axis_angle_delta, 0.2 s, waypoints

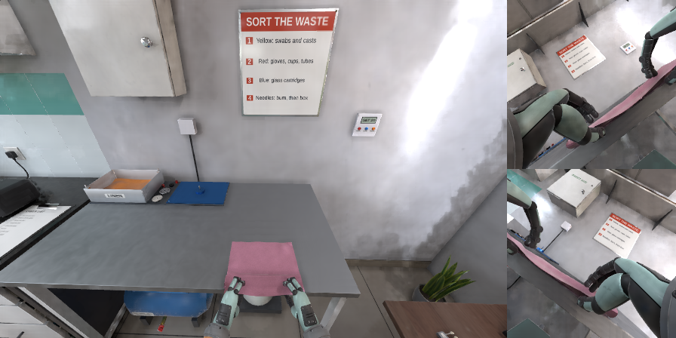R 378 -94 15, 73 32 -60, 63 4 78, 18, tips 13 23 104, 18 54 105, 4 53 105. L 376 47 14, 74 -29 -61, -63 3 -78, 18, tips 13 -24 104, 18 -54 105, 3 -54 105. Base. Head 1 27. Camera 106 2 599, 87 2 -50, 2 -100 0

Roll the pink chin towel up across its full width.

right position: 0.0 0.0 0.0; gripper: 1.6; thumb: 0.0 0.2 0.0; index: 0.0 -0.2 0.0; middle: 0.0 -0.1 0.0
left position: 0.0 0.0 0.0; gripper: 1.2; thumb: 0.0 0.1 0.0; index: 0.0 -0.1 0.0; middle: 0.1 0.0 0.0
base: 0.0 0.0 0.0
head: 0.1 0.1
